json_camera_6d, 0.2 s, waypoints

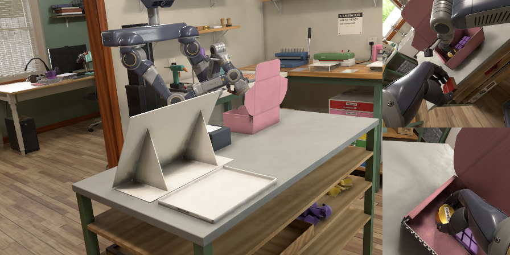R 329 -46 1951, 9 96 27, 89 5 -45, 50, tips 15 14 125, 22 77 126, 4 79 125, -13 73 121, -27 75 109. L 218 -200 2115, 9 96 27, -60 -16 78, 31, tips 16 -23 124, 22 -71 126, 4 -68 125, -12 -65 121, -27 -65 110. Base. Camera 1385, -9 -96 -27
{"right": {"position": [0.329, -0.046, 1.951], "rotation": [0.444, -0.279, 0.851, 0.892, 0.047, -0.450], "gripper": 0.050, "thumb": [0.015, 0.014, 0.125], "index": [0.022, 0.077, 0.126], "middle": [0.004, 0.079, 0.125], "ring": [-0.013, 0.073, 0.121], "little": [-0.027, 0.075, 0.109]}, "left": {"position": [0.218, -0.200, 2.115], "rotation": [-0.794, 0.229, -0.563, -0.601, -0.162, 0.782], "gripper": 0.031, "thumb": [0.016, -0.023, 0.124], "index": [0.022, -0.071, 0.126], "middle": [0.004, -0.068, 0.125], "ring": [-0.012, -0.065, 0.121], "little": [-0.027, -0.065, 0.110]}, "base": [0.000, 0.000, 0.000]}

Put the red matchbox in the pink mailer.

{"right": {"position": [0.329, -0.036, 1.954], "rotation": [0.445, -0.280, 0.851, 0.891, 0.044, -0.452], "gripper": 0.035, "thumb": [0.015, 0.019, 0.125], "index": [0.022, 0.075, 0.126], "middle": [0.004, 0.077, 0.125], "ring": [-0.013, 0.072, 0.121], "little": [-0.027, 0.075, 0.109]}, "left": {"position": [0.218, -0.200, 2.115], "rotation": [-0.794, 0.230, -0.563, -0.601, -0.162, 0.782], "gripper": 0.017, "thumb": [0.017, -0.039, 0.120], "index": [0.021, -0.060, 0.123], "middle": [0.004, -0.063, 0.124], "ring": [-0.012, -0.066, 0.121], "little": [-0.027, -0.065, 0.110]}, "base": [0.000, 0.000, 0.000]}
